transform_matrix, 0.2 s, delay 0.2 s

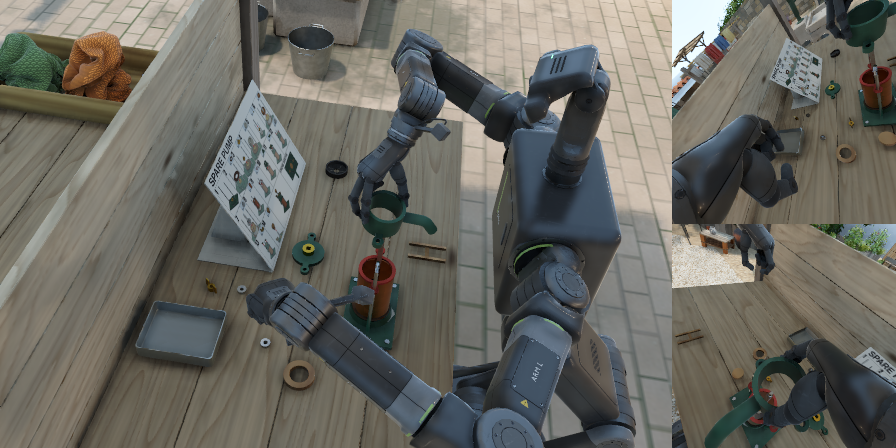R 311 -8 1102, -21 23 -95, 84 54 -5, 75, tips 14 2 126, 23 93 127, 5 91 125, -10 43 56, -22 42 51. L 450 307 1101, 5 -8 -100, -53 84 -9, 10, tips 18 -29 106, 18 -65 108, 6 -44 74, -10 -40 66, -21 -39 59. Base. Camera 318 943 2000, 6 -70 -71, -99 -15 6
right matrix: -0.503 0.839 -0.207 0.311 0.808 0.542 0.230 -0.008 0.305 -0.051 -0.951 1.102; gripper: 0.075; thumb: 0.014 0.002 0.126; index: 0.023 0.093 0.127; middle: 0.005 0.091 0.125; ring: -0.010 0.043 0.056; little: -0.022 0.042 0.051
left matrix: -0.846 -0.531 0.048 0.450 -0.533 0.843 -0.076 0.307 -0.001 -0.090 -0.996 1.101; gripper: 0.010; thumb: 0.018 -0.029 0.106; index: 0.018 -0.065 0.108; middle: 0.006 -0.044 0.074; ring: -0.010 -0.040 0.066; little: -0.021 -0.039 0.059
base: 0.000 0.000 0.000

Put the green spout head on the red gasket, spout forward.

right matrix: -0.495 0.843 -0.209 0.310 0.802 0.536 0.263 -0.007 0.333 -0.037 -0.942 1.080; gripper: 0.060; thumb: 0.016 0.034 0.124; index: 0.021 0.084 0.128; middle: 0.006 0.069 0.122; little: -0.021 0.041 0.052
left matrix: -0.846 -0.531 0.049 0.450 -0.533 0.843 -0.075 0.307 -0.001 -0.090 -0.996 1.101; thumb: 0.018 -0.029 0.107; middle: 0.006 -0.043 0.075; ring: -0.010 -0.040 0.065; little: -0.021 -0.039 0.060
